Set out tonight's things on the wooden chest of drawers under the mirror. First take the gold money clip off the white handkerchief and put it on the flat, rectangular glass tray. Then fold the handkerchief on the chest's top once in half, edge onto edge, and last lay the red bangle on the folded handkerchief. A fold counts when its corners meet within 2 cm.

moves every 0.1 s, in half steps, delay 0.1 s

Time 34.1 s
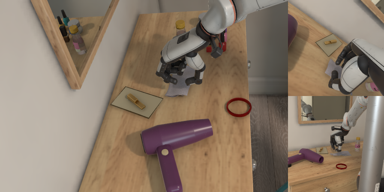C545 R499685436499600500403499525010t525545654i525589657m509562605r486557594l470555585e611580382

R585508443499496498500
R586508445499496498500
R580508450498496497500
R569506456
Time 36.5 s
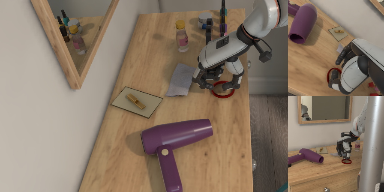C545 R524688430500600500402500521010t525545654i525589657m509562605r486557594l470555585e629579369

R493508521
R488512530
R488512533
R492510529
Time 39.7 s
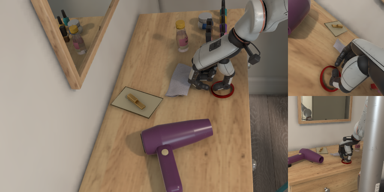C545 R519697439500600500402500521000t524551655i526582656m509562605r486557594l470555585e619579378

Rt500504500i500495500
Rt500504500
Rt500500499i500499500
Rt500501498i500498499m500500499r500500499l501501499
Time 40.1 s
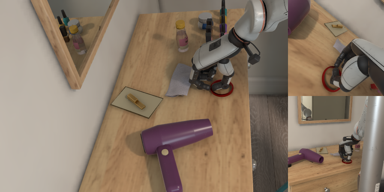C545 R519697439500600500402500521000t524554655i526578656m509562605r486557594l470555585e619579378

Rt501503498i501496498m500500495r500500496l501501496
R502504499t501505498
Rm500500495r500500496l501501496
Ri501496499m500500496r500500496l501501496
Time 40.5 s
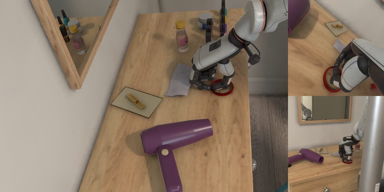C545 R520697439500600500402500521000t524555654i527577655m509562601r486557591l470556581e618579378

Rm500500496r500500496
Ri500496499m500500496r500501496l500501497
R502504499t501505498m500500496r499501496l500501497
Rm500500496r499501496l500501497
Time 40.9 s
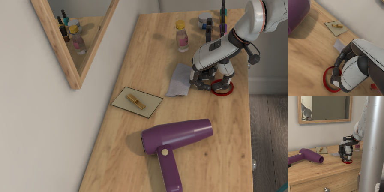C545 R520697439500600500402500521000t524555654i527576655m509562595r486558585l470558576e618579378

Rm500500496r499501496l500501497
hold
Rm500502498r500502498l500501498
R503500500
R503488500
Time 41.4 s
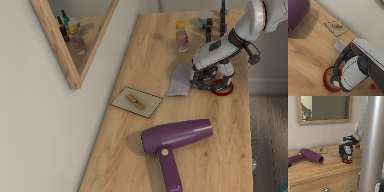C545 R520697439500600500402500521000t524555654i526576655m509563590r486559581l469559573e618579378

R502472499m500500499r500502499
R500456500t501503499i501498499m500500499
R497448502
R473452514m500500501r499500500
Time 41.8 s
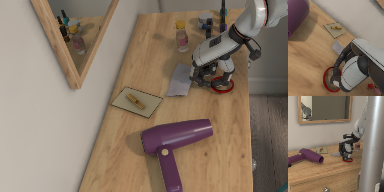C545 R520692439500600500402500521000t524555654i526577656m509564589r486561580l469560572e621578376

R446460525i500497499
R424478537t501504498
R412492544m500500499
R406500546t501505498i501496498
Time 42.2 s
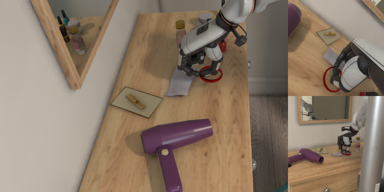C545 R509683444501600500402501521000t525555654i527577656m509564590r485561580l469560572e615579380

R411504542
R432516533t501506498i501495498
R458530521
R479532509
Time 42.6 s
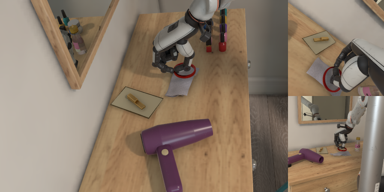C545 R491685452502600499402502521000t525555654i527577656m509564589r485561580l469560572e600583392

R494526502
R502522499
R504522499
R504520499
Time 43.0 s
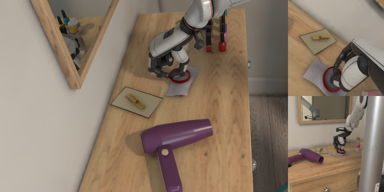C545 R488692454501600500402501521000t525555655i527577656m509564589r485561580l469560572e596585395

R502516499
R502510499t500504498i500496498
Rt500502499i500498499m500500502r500500501l501499501
Rm500499504r500499502l501499503
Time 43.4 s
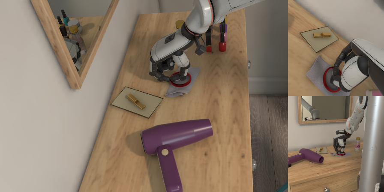C545 R488696454500600500402500521000t524555655i527577657m509564589r485561580l469560572e595585395

R502498499m500499504r500499503l501499503
R502496499m500499503r500499503l501499503
R502482499
R504470499
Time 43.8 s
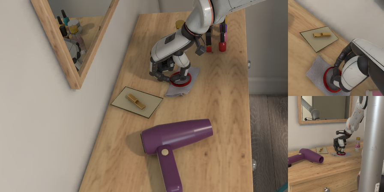C545 R488696454500600500402500521000t524555655i526577657m509562593r486560583l469558575e595585395

R515466496i500497499m500500501
R528470491
R546484484t501503499
R562494479
